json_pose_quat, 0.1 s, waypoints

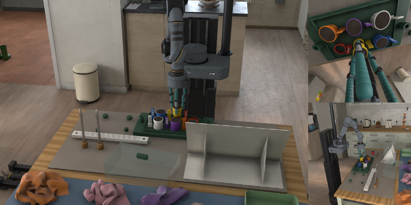R 413 -53 112, -1 0 -100, 51 -86 0, 49. Base. Camera 2207 186 1141, -86 -17 -48, -19 98 -2
{"arm": {"position": [0.413, -0.053, 0.112], "rotation": [0.002, -0.965, -0.263, 0.003], "gripper": 0.049}, "base": [0.000, 0.000, 0.000]}

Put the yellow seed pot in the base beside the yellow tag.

{"arm": {"position": [0.413, -0.052, 0.099], "rotation": [0.002, -0.965, -0.264, 0.002], "gripper": 0.046}}
